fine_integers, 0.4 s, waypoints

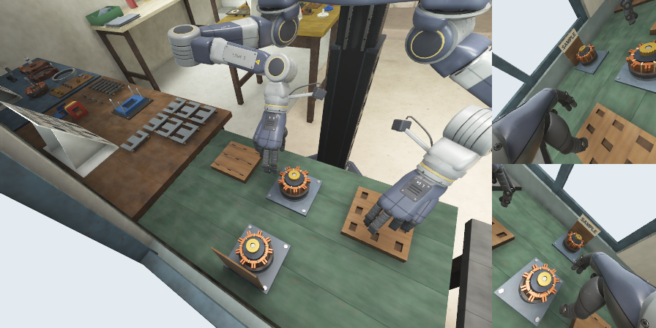R 430 -49 948, 0 1 -100, 99 13 0, 70, tips 15 4 124, 24 89 125, 6 89 125, -10 40 66, -22 39 60. L 463 243 922, 0 0 -100, -91 43 0, 64, tips 15 -7 124, 23 -86 125, 6 -86 125, -10 -40 66, -21 -39 60. Base. Camera 780 165 1441, -46 -45 -77, -53 83 -17
42980,-4894,94841,-20642,-23618,-148,7008,1459,413,12417,2373,8932,12513,639,8912,12474,-995,4002,6586,-2155,3935,5959,46343,24259,92157,16819,-26490,0,6402,1508,-735,12449,2338,-8635,12542,607,-8640,12511,-993,-4027,6561,-2128,-3882,5971,0,0,0

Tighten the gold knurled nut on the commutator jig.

43704,-14725,95473,-21090,-23223,-159,7031,1463,398,12416,2370,8952,12512,634,8931,12476,-995,4004,6600,-2142,3934,5963,46351,24226,92177,16828,-26496,-25,6488,1505,-765,12449,2336,-8653,12542,604,-8657,12513,-1002,-4009,6523,-2109,-3884,5983,12,-4,-2
